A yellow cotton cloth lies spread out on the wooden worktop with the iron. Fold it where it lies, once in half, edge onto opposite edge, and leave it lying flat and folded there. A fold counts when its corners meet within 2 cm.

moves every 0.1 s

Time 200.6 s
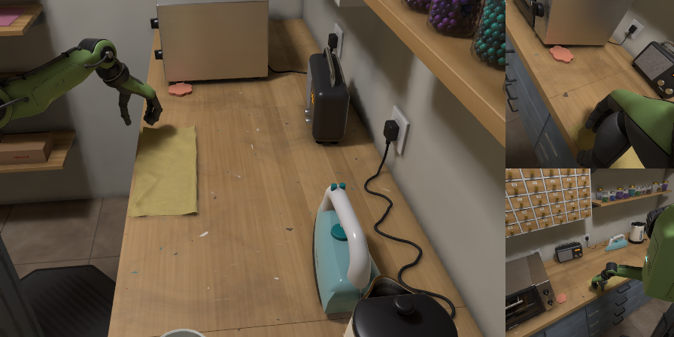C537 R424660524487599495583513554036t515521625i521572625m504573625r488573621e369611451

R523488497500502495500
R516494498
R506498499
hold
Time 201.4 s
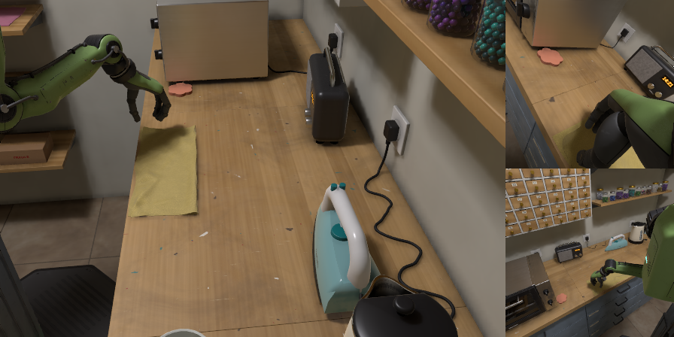C537 R429658523490599495584511553036t515521625i521572625m504573625r488573621e375610449

R488513497498499503500
R485517494498498503500
R486519492498498503500
R491518494498498502500
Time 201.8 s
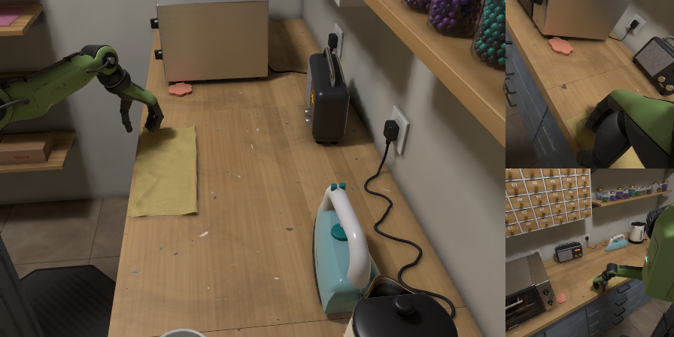C537 R423666521486599492582516554036t515521625i521572625m504573625r488573621e370610449

R495515499
R497509504500500501500
R497503508501500501500
R497501509501500501500
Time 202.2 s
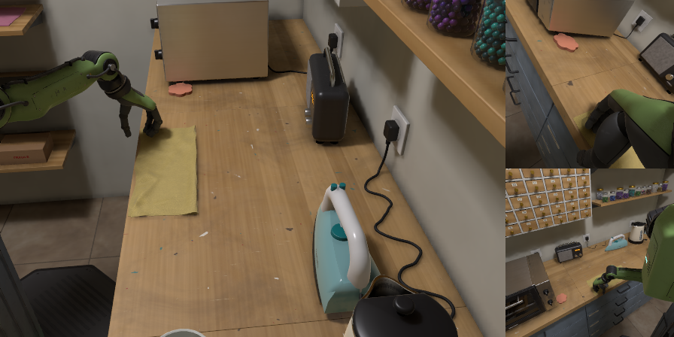C537 R422669523484598492581517555036t515521625i521572625m504573625r488573621e369611451

R497500508501500501500
R497500506501499500500
R498500505501499500500
R499502504
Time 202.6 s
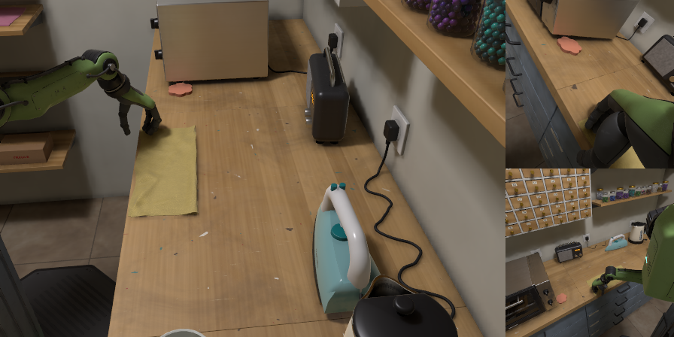C537 R421669525484598493581517556036t515521625i521572625m504573625r488573621e367612453

R499503502
hold
Ri501501500
hold
hold
hold
Ri500502501
hold
Rm500501501
hold
hold
hold
Ri500503500
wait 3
Ri501502500
hold
hold
